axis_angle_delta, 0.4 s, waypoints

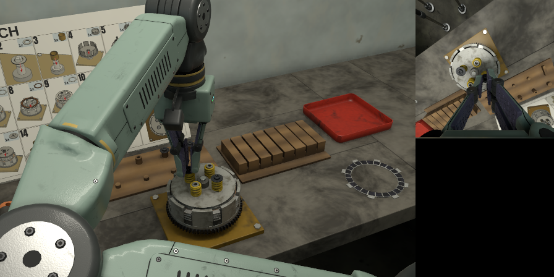R 657 42 115, 0 0 -100, 64 77 0, 7. Base. Camera 167 286 538, 71 -41 -57, -51 -86 -3

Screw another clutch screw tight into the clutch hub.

position: 0.0 0.0 0.2; rotation: 0.23 0.25 0.94 0.1; gripper: 1.5
base: 0.0 0.0 0.0
